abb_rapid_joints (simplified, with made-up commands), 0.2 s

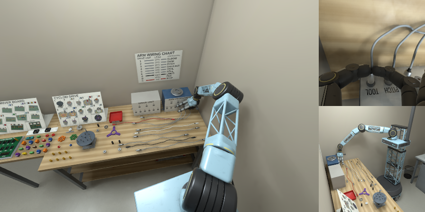R joints 46 82 29 58 -26 40 -105, 836 -419 51, 20 11 -97, 13 98 14, 0, tips 0 -14 158, 30 123 159, 0 9 160, -30 126 155. Torso joints 721. Base. Camera 16 177 1074, 67 -22 -71, -31 -95 0
MoveAbsJ [45.6,81.6,29.1,57.8,-25.5,40.0,-104.6], v10, fine, tool0;
g_MoveTo 0.4;
Set_thumb [0.0,-14.4,158.2];
Set_index [30.3,123.0,158.6];
Set_middle [0.0,9.3,160.2];
Set_ring [-30.3,126.4,155.3];
Set_torso [720.7];
Set_base [0.0,0.0,0.0];

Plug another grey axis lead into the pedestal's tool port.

MoveAbsJ [45.7,81.7,29.7,57.6,-25.5,39.1,-105.2], v40, fine, tool0;
g_MoveTo 0.0;
Set_thumb [0.0,-11.5,156.3];
Set_index [30.3,127.0,154.6];
Set_middle [0.0,5.1,157.5];
Set_ring [-30.3,126.8,155.6];
